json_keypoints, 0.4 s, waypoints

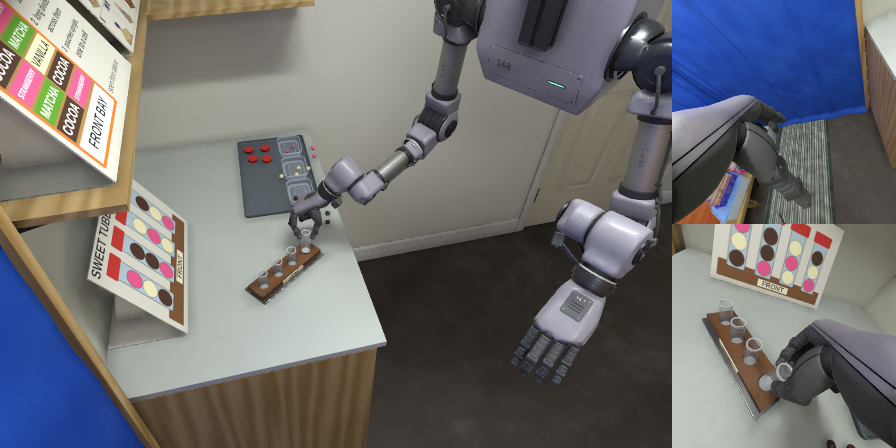R 428 -355 77, 18 14 -97, 61 -79 0, 20, tips 15 29 124, 22 63 126, 5 63 125, -12 43 55, -28 40 51. L 457 313 314, 0 0 -100, -100 0 0, 96, tips 15 12 123, 26 -105 124, 5 -106 125, -16 -106 122, -40 -102 103. Base. Camera 1023 394 1040, -50 -52 -70, -72 69 0
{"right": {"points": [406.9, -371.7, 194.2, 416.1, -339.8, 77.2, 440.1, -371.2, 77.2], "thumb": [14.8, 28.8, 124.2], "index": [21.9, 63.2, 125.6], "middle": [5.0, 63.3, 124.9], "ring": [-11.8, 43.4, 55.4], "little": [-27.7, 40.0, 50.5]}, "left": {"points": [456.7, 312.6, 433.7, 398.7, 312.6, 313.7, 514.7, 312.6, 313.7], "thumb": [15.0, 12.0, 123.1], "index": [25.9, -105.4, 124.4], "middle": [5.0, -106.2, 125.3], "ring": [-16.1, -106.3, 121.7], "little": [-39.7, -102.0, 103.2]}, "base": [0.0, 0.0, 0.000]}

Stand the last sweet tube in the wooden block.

{"right": {"points": [433.6, -351.9, 186.2, 430.7, -338.6, 66.3, 445.8, -358.3, 66.3], "thumb": [16.7, 43.4, 120.3], "index": [20.9, 55.4, 123.4], "middle": [5.0, 57.2, 122.3], "ring": [-11.6, 43.5, 55.4], "little": [-27.4, 39.7, 51.0]}, "left": {"points": [456.9, 312.7, 433.8, 398.9, 312.7, 313.8, 514.9, 312.7, 313.8]}, "base": [0.0, -0.1, 0.000]}
